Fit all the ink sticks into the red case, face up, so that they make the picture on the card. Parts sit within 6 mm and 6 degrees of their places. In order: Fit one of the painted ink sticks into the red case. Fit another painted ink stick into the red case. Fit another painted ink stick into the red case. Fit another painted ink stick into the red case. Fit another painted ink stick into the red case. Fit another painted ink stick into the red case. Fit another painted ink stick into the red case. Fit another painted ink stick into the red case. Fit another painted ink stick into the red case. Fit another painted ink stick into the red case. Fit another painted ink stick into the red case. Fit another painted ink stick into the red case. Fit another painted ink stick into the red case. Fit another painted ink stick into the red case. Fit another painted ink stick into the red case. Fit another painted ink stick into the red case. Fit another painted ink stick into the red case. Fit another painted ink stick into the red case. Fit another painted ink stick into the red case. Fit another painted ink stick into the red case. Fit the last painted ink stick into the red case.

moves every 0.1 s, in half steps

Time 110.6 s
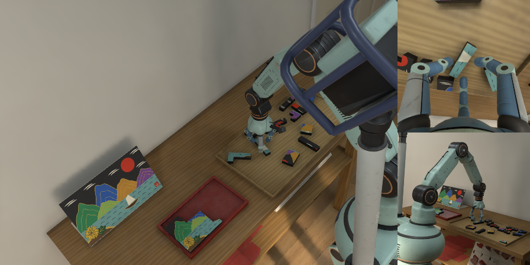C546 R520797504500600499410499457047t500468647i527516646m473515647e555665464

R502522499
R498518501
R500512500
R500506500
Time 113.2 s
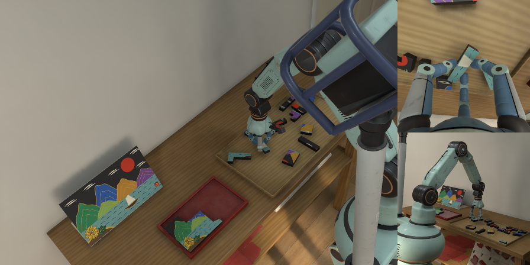C546 R519794502500600500409500460028t500477647i519512646m484511647e555664463

R462458441500528500500
R447480417498546501500
R437492407500554500500
R437498403500558500500
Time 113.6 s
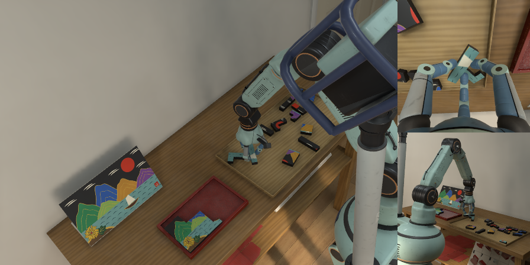C546 R508789484500600501400500493027t500477647i519512646m484511647e553659453

R436500398498560501500i499497499m502496499
R439500396498560501500
R438500397498560501500
R435500397498558501500
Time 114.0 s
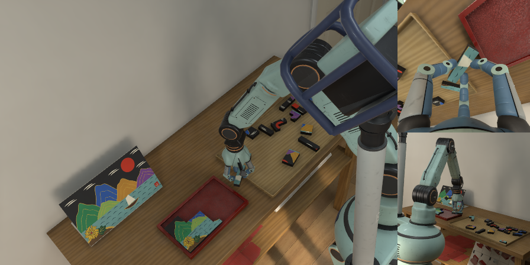C546 R494789462500600501407500537027t500477647i519511646m484510647e546659443

R436500401498556501500
R441500412498552501500
R449504423497544500500
R454508434498532501500
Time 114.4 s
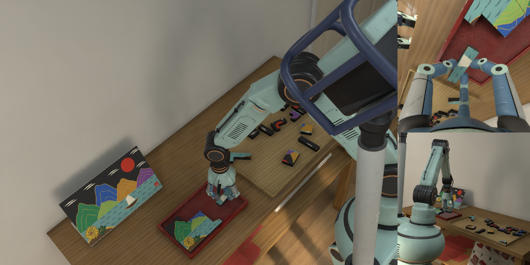C546 R482790443500600501426500568027t500477647i519511646m484510647e539661434

R466514451498518501500
R475518464498508501500
R483518480
R490514490
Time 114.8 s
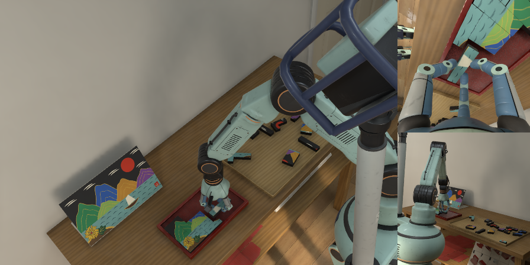C546 R477793436500600500430500572027t500477647i519511646m484510647e534665431

hold
hold
hold
R498504501497500500500
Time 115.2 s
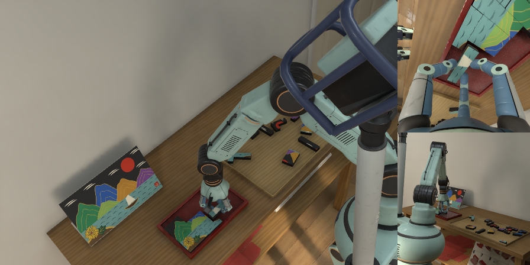C546 R477794436500600500430500572027t500477647i519511646m484510647e534666431

R497508500
R498512501499498498500
R500512500
R500512500
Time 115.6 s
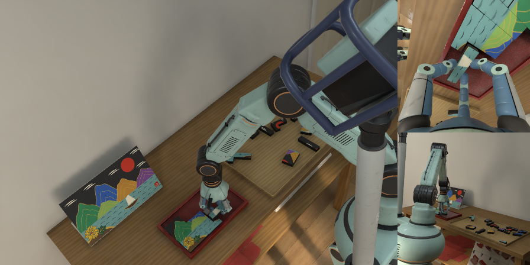C546 R476796436501600499430501571027t500477647i519511646m484510647e532667431

R500512500
R500512500i500498500
R499512498
R496506498
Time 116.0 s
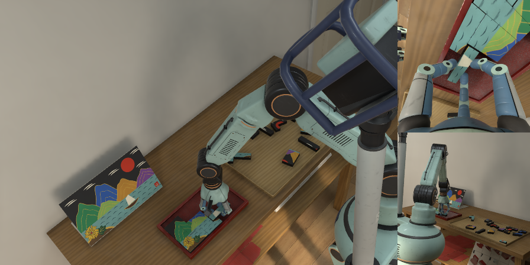C546 R476799436501600499430501571027t500477647i519511646m484510647e531669432

R495500496
R498500497
hold
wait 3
R499500498t500502499i500499499m501498499
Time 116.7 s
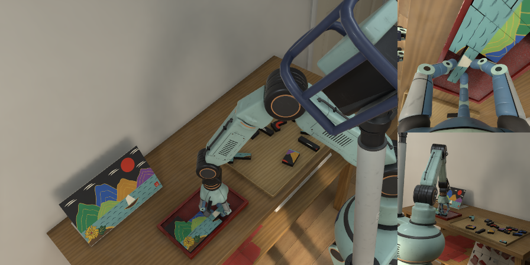C546 R476799435501600499430501571027t500477647i519511646m484510647e530669431

Rt500499500i500499500m501500500
Rt500498500i502501500m498501500
Rt500496500i504502500m496502500
Rt500494500i507504501m490505500
